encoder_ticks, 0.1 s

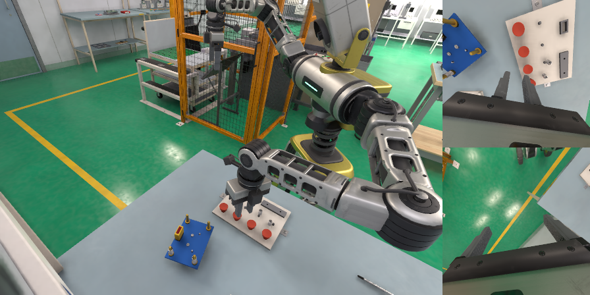R joints -19 126 36 104 -55 92 -148, 377 -317 359, 0 0 -100, 0 100 0, 110. L joints 84 61 -93 117 -97 84 -21, 388 249 115, 1 1 -100, -97 -22 -1, 27. Torso joints 474. Base. Camera 565 616 647, -20 -76 -61, -98 21 6
1829,3477,2457,3237,1427,3099,369,110,2999,2745,989,3374,942,3000,1805,27,474,0,0,2048

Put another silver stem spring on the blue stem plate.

1829,3477,2457,3237,1426,3098,369,110,2942,2744,970,3494,874,2978,2104,27,474,0,0,2048
